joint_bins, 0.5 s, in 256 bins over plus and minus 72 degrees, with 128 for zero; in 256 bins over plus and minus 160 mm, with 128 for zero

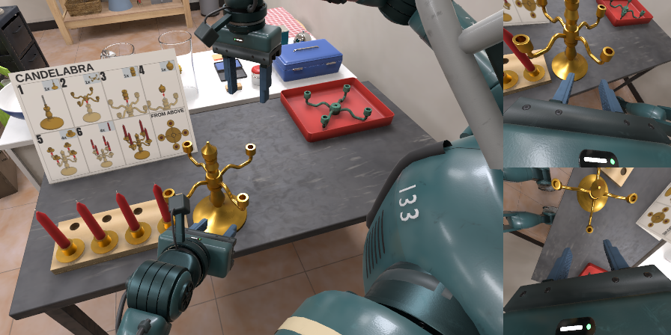R joints 110 21 -87 83 -72 102 137, 473 -66 320, 0 0 -100, 96 29 0, 59. L joints 20 64 -35 138 65 -45 0, 376 115 151, 43 -70 -57, -85 -52 0, 46. Torso joints 382. Base. Camera 91 284 635, 52 -48 -71, -70 -72 -3

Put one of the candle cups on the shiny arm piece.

136 148 121 141 134 128 136 141 116 142 132 115 135 149 120 107 129 128 128 128
